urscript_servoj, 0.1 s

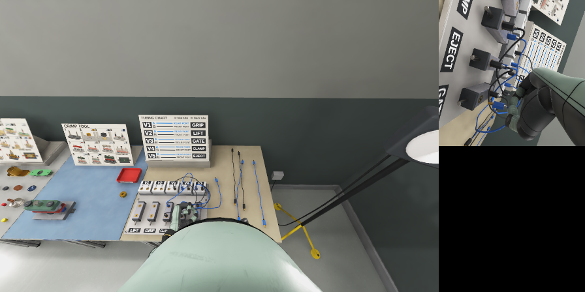R joints -71 -21 114 -71 -89 12, 368 119 115, 51 -75 -41, 83 56 0, 0, tips 21 48 130, 25 64 132, 8 55 75, -14 52 67. Torso joints 705. Base. Head 0 49. Camera 108 0 903, 66 0 -75, 0 -100 0
servoj([-1.2440, -0.3733, 1.9953, -1.2355, -1.5476, 0.2020])
rq_move(255)
set_thumb([0.021, 0.048, 0.130])
set_index([0.025, 0.064, 0.132])
set_middle([0.008, 0.055, 0.075])
set_ring([-0.014, 0.052, 0.067])
set_torso([0.705])
set_base([0.000, 0.000, 0.0000])
set_head([0.0014, 0.8513])

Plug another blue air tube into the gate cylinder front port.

servoj([-1.2608, -0.3675, 1.9733, -1.2371, -1.5578, 0.2223])
set_thumb([0.024, 0.061, 0.123])
set_index([0.028, 0.052, 0.124])
set_ring([-0.015, 0.052, 0.067])
set_base([0.000, 0.000, -0.0003])
